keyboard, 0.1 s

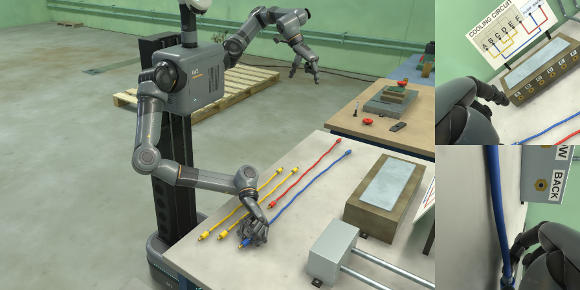R 79 782 791, -49 59 -64, 76 -8 -65, 4, tips 16 31 108, 25 59 109, 6 44 66, -13 41 58. L 345 428 1338, 0 100 0, -80 0 60, 71, tips 17 13 122, 29 -105 124, 6 -44 75, -13 -40 67. Base. Camera 795, -1 48 88, 100 2 0

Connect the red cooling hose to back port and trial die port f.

R> a3 f2 s8 x4 thumb 0 2 -1 index 0 -2 -2 L> x1
